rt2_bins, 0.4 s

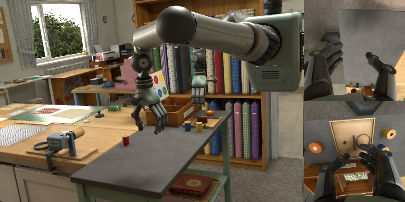R 438 -219 116, 0 5 -100, -1 100 5, 23, tips 0 -20 144, 23 21 146, 0 20 146, -23 20 146. L 427 360 178, -2 0 -100, 100 -5 -2, 59, tips 0 39 145, 23 -37 147, 0 -38 147, -23 -38 147. Base. Camera -103 1283 526, 47 -85 -23, -88 -46 -10

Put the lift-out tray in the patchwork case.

0 123 128 127 128 128 128 206 128 126 129 128 128 129 128 128 129 128 128 129 128 128 128 128 128 128 134 128 128 128 128 128 128 128 128 128 128 128 128 128 128 128
